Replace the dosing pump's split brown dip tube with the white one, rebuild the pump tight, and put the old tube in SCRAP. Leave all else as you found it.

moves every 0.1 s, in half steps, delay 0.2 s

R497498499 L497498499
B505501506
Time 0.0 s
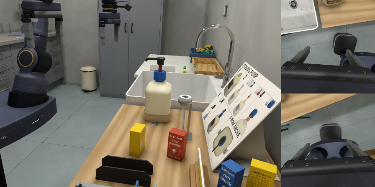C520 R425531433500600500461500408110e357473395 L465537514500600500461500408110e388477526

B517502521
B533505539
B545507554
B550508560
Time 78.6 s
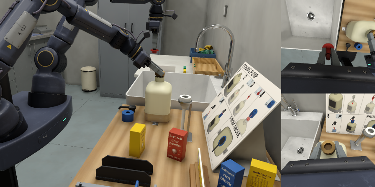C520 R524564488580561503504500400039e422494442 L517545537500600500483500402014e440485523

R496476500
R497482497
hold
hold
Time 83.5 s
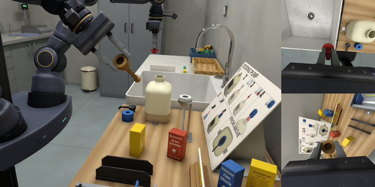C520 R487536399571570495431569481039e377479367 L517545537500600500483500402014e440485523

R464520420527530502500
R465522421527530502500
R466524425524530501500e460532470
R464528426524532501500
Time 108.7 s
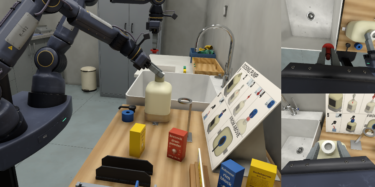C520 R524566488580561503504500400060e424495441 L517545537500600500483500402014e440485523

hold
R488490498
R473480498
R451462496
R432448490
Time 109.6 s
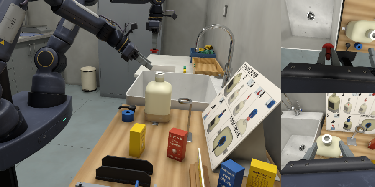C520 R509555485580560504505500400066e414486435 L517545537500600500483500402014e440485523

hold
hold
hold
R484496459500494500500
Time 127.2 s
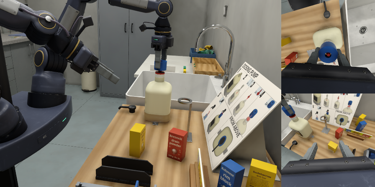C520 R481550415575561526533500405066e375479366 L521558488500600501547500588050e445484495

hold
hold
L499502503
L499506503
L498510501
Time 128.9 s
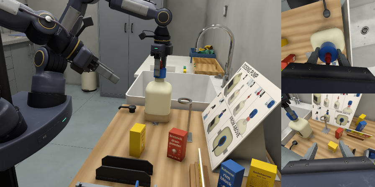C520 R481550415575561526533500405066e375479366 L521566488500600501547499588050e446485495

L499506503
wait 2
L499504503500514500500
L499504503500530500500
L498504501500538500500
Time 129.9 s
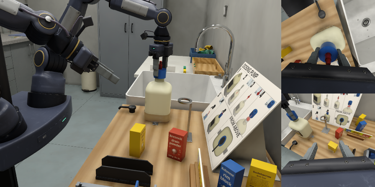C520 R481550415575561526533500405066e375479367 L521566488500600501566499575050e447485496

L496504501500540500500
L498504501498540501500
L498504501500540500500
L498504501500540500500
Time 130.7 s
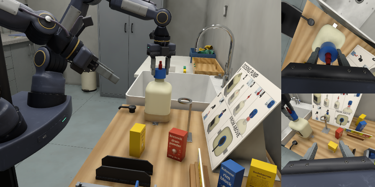C520 R481550415575561526533500405066e375479367 L521566488501600501596499527050e447485500

L498504501500540500500
L498504501501540502500
L498504501501540502500
L498504501500540500500
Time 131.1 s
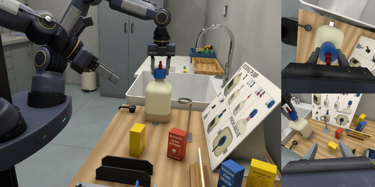C520 R481550415575561526533500405066e375479367 L521566488501600501600499498050e447485502

L498504501500540500500
L496504501501542502500
L496504501501542502500
L498504501501540502500
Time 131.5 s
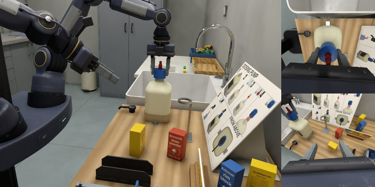C520 R481550415575561526533500405066e375479367 L521566488501600501596499471050e447486504

L498504501501540502500
L498504501501540502500
L498504501501540502500
L498504501501540502500
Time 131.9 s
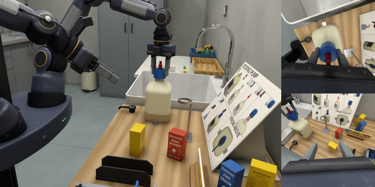C520 R481550415575561526533500405066e375479367 L521566488501600500583499445050e448486505

L498504501501538502500
L499504503501524502500
L499504503501510502500
hold
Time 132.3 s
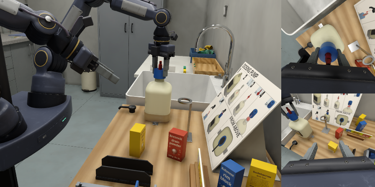C520 R481550415575561526533500405066e375479367 L521566488501600500565499424050e448487507

hold
L498504501501516502500
L498504501501532502500
L499502503501540502500
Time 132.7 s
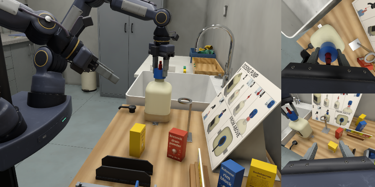C520 R481550415575561526533500405066e375479367 L521566488501600500561499421050e448487507

L499502503501542502500
L497502503503540501500
L497504503503540501500
L499504503501540502500
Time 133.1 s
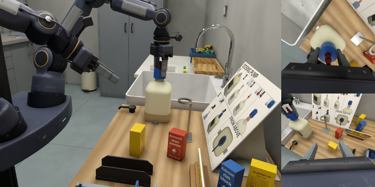C520 R481550415575561526533500405066e375479367 L521566488501600500540499408050e448487509

L498504501503540501500
L498504501502540499500
L499504503502540499500
L497504503502542499500
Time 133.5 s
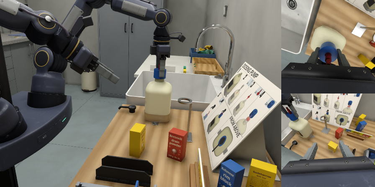C520 R481550415575561526533500405066e375479367 L521566488501600500513499401050e449487510

L497504503502540499500
L497504503503540501500
L497504503503540501500
L497504503502540499500
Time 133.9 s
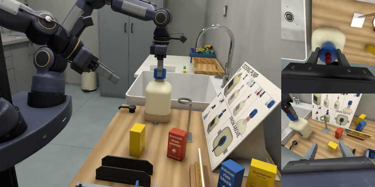C520 R481550415575561526533500405066e375479367 L521566488501600499484500401050e449488512

L497504503502540499500
L499504503503542501500
L499504503502540499500
L499504503502540499500
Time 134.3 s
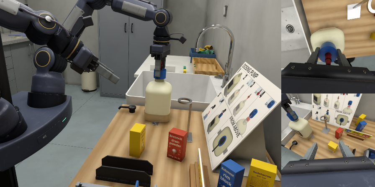C520 R481550415575561526533500405066e375479367 L521567488500600499457500410050e449488513

L499504503502540499500
L499504503502542499500
L499504503502542499500
L499504503502540499500
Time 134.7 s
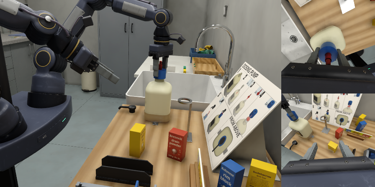C520 R481550415575561526533500405066e375479367 L521567488500600499436500423050e450489514

L499504503502540499500
L499504503502540499500
L499504503502542499500
L499504503502540499500
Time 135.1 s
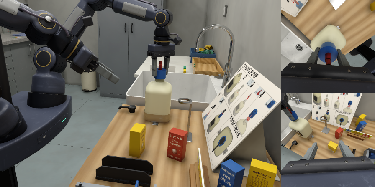C520 R481550415575561526533500405066e375479367 L521567488500600499415499447050e450490516

L499504503502540499500
L499504503502542499500
L499504503502540499500
L499504503502540499500
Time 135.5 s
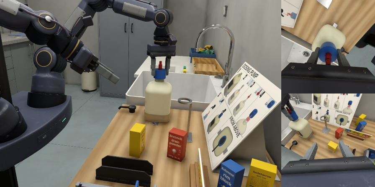C520 R481550415575561526533500405066e375479367 L521567488500600499404499474050e451490517

L499504503502540499500
L499504503502540499500
L499504503501540497500
L499504503501540497500
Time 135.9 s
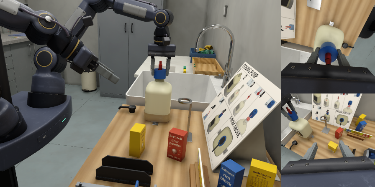C520 R481550415575561526533500405066e375479367 L521567488499600500400499502050e451491518

L499504503502540499500
L498504501501542497500
L498504501501540497500
L498504501500540500500
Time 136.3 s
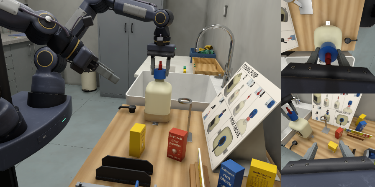C520 R481550415575561526533500405066e375479367 L521567488499600500405499530050e452492519

L498504501499540498500
L498504501499540498500
L499504503500540500500
L499504503500542500500
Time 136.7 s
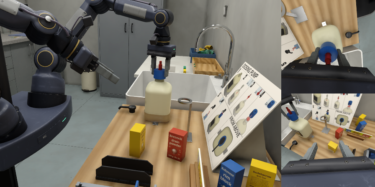C520 R481550415575561526533500405066e375479367 L521567488500600500417500556050e452492521

L499504503500540500500
L498504501499540498500
L498504501499542498500
L498504501500542500500
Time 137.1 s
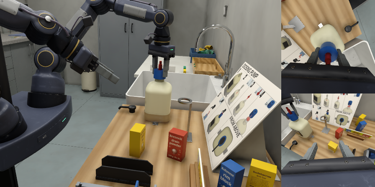C520 R481550415575561526533500405066e375479367 L521567488499600500436499577050e452493522

L498504501500540500500
L499504503500540500500
L499504503500542500500
L499504503500540500500
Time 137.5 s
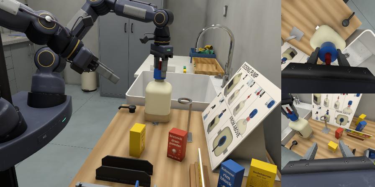C520 R481550415575561526533500405066e375479367 L521567488500600501460499592050e453494523

L498504501500540500500
L496504501500540500500
L496504501500538500500
L496504501500524500500
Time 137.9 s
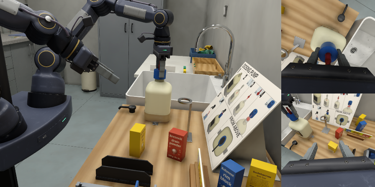C520 R481550415575561526533500405066e375479367 L521567488500600501488499599050e453495524

hold
hold
L496502501
L496500501500500500518
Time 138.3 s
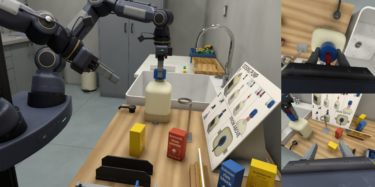C520 R481550415575561526533500405066e375479367 L521567488500600501506499600050e453495525

hold
hold
hold
L500498500500494500500
L500498500500458500500
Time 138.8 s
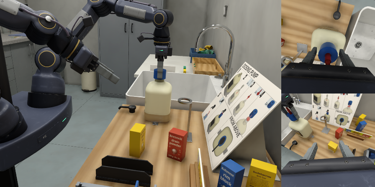C520 R481550415575561526533500405066e375479366 L521567488500600501506499600068e453495525

L498498501499420498500
L498498501499398498500
L497498499500394500500
L497498499500392500500
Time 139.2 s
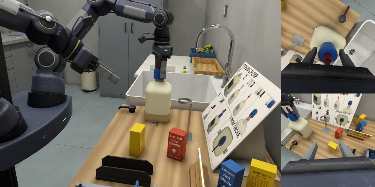C520 R481550415575561526533500405066e375479366 L521567488500600501469500595068e453494524

L497498499500394500500
L498498501500394500500
L500498500499392498500
L498498501499394498500
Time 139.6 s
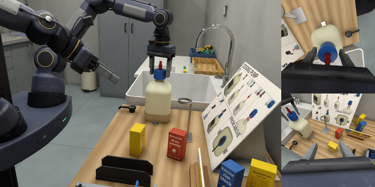C520 R481550415575561526533500405066e375479366 L521567488499600500412499547068e452492520

L496498500500396500500
L497498499500396500500
L500500500500396500500
L498500501500394500500
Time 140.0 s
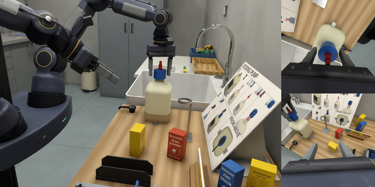C520 R481550415575561526533500405066e375479366 L521567488500600500402500482068e450490517

L498500501500396500500
L498498501500396500500
L498498501500392500500
L498498501500392500500
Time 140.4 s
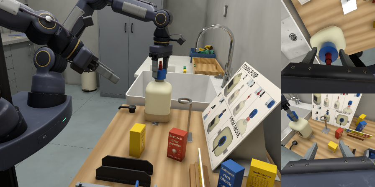C520 R481550415575561526533500405066e375479366 L521567488500600500448500415068e450489513

L497500499500396500500
L497500499499396498500
L498498501499396498500
L498496501500394500500
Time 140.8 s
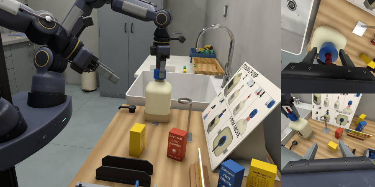C520 R481550415575561526533500405066e375479366 L521567488500600500522500402068e449487509

L498498501500394500500
L497500499500394500500e499498486
L496500501500396500500
L498498501500394500500
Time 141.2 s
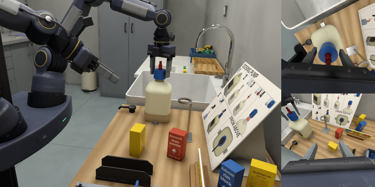C520 R481550415575561526533500405066e375479366 L521567488500600500583500444068e448486505

L498498501500394500500
L497498499499394498500
L498498501499394498500
L498498501500392500500
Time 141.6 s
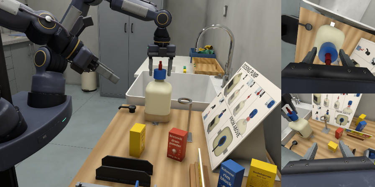C520 R481550415575561526533500405066e375479366 L521567488500600500600500507068e447486501

L498498501500402500500
L497498499500436500500
hold
L498500501502496499500
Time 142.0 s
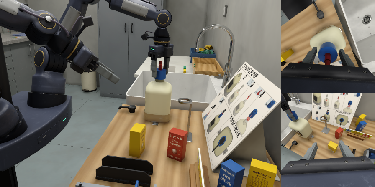C520 R481550415575561526533500405066e375479366 L521567488500600500564500577068e447485496

hold
L498498501500500500460
L498498501500500500460
L498498501500500500460
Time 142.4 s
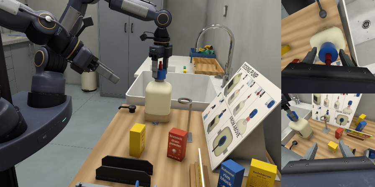C520 R481550415575561526533500405066e375479366 L521567488500600501560499580068e446485495

hold
L498498501500500500460
L498498501500500500460
L498498501500500500490
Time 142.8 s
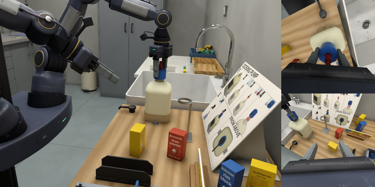C520 R481550415575561526533500405066e375479366 L521567488500600501560499580051e447485495

L498498501500500500490
L498498501500500500490
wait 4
L498500501500516500500
L498500501500532500500
L498500501500540500500
L498500501500540500500
L498500501500540500500
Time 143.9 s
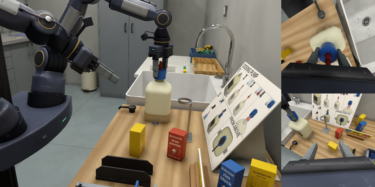C520 R481550415575561526533500405066e375479366 L521567488500600501568499573051e447485496

L498500501500540500500
L498500501500540500500
L498500501500540500500
L498500501500538500500
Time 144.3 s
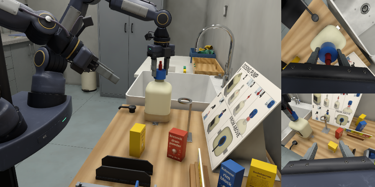C520 R481550415575561526533500405066e375479367 L521567488500600501586499551051e447485498

L498500501500538500500
L498500501500540500500
L498500501500540500500
L498500501500540500500
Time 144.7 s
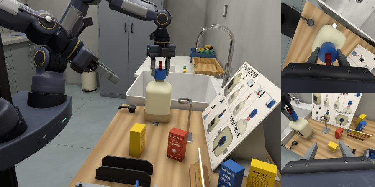C520 R481550415575561526533500405066e375479367 L521567488500600501597499525051e447485500

L498500501500538500500
L498500501500538500500
L498500501500540500500
L498500501500540500500
